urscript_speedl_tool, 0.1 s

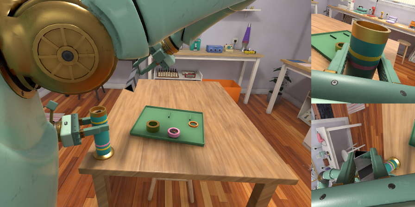R -54 172 626, -75 63 17, 65 76 6, 27. L -163 316 475, 92 0 40, 40 0 -92, 48. Camera 1192, 1 45 89, 100 -2 0

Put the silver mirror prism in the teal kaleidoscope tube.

speedl(in_tool([-0.042, -0.067, 0.000, 0.27, -0.02, -0.43]), a=5) # right
rq_move(204) # right
speedl(in_tool([0.000, 0.000, 0.000, 0.00, 0.00, 0.00]), a=5) # left
rq_move(156) # left
